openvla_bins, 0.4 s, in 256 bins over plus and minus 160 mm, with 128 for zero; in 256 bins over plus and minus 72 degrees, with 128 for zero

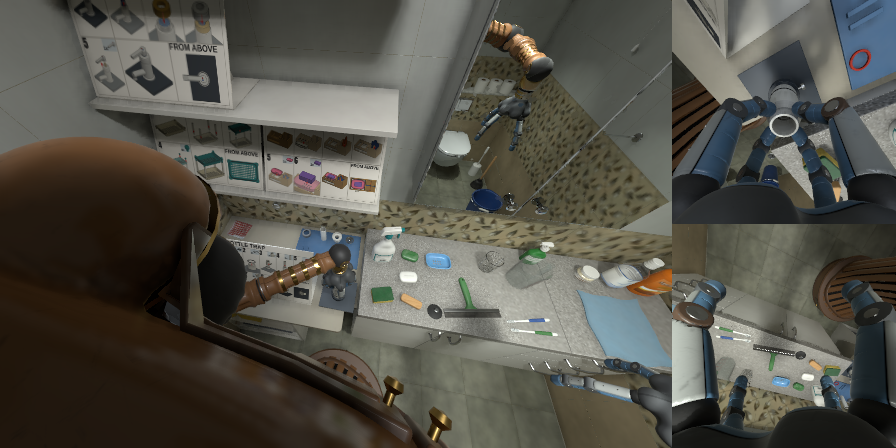R 618 416 493, 0 59 81, -84 -44 32, 195, tips 0 -110 179, 109 0 179, 0 109 179, -109 0 179. L 13 276 1013, 0 59 81, -12 -80 58, 38, tips 0 29 180, 29 0 180, 0 -28 180, -29 0 180. Base. Head 33 54. Camera 1122, 0 -59 -81

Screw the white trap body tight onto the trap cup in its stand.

128 128 128 128 128 128 255 128 128 128 128 128 128 128 128 128 128 128 128 128 128 128 128 132 134 27 128 111 116 103 128 110 128 154 109 154 128 110 128 128 128 128 128
